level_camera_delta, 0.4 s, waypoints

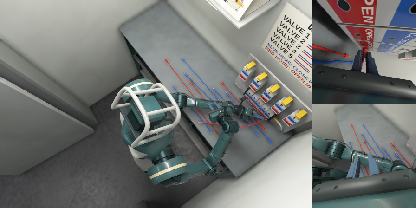R 176 1144 395, -27 59 76, 94 0 33, 22. L 486 1316 355, 92 20 -33, 13 -97 -22, 11. Base. Camera 1393, -12 93 34, 99 12 0

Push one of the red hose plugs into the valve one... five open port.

R499500500 L498501498500500501513 B500500500
